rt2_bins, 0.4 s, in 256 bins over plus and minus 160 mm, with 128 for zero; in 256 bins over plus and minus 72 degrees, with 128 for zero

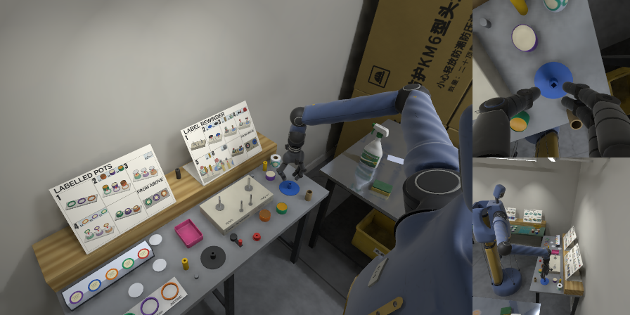R 536 -726 92, -1 1 -100, -74 -68 0, 39, tips 0 -32 176, 15 30 178, -15 31 178. Base. Camera 279 354 1155, 35 -67 -66, -88 -47 0

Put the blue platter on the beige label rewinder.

0 124 124 121 128 128 128 189 128 128 128 128 128 128 128 128 128 128 128 128
